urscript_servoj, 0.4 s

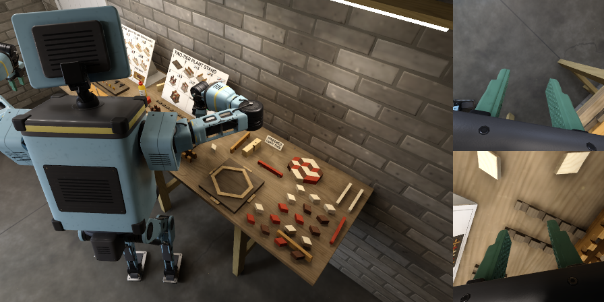R joints 113 71 -103 123 -93 82 -38, 385 -336 103, 0 0 -100, -100 0 0, 46. L joints 120 60 -100 53 -100 89 -106, 537 646 205, 4 26 -96, 99 -15 0, 46. Torso joints 471. Base. Camera -673 -500 1076, 67 3 -74, 4 -100 0
servoj([1.9743, 1.2418, -1.8030, 2.1499, -1.6256, 1.4293, -0.6624]) # right
rq_move(149) # right
servoj([2.0909, 1.0447, -1.7537, 0.9252, -1.7408, 1.5576, -1.8543]) # left
rq_move(149) # left
set_torso([0.471])
set_base([0.000, 0.000, 0.0000])

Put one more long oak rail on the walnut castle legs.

servoj([1.9735, 1.2378, -1.8032, 2.1460, -1.6253, 1.4292, -0.6629]) # right
servoj([2.0879, 1.0392, -1.7538, 0.9141, -1.7392, 1.5555, -1.8595]) # left
set_base([0.014, 0.035, -0.0745])
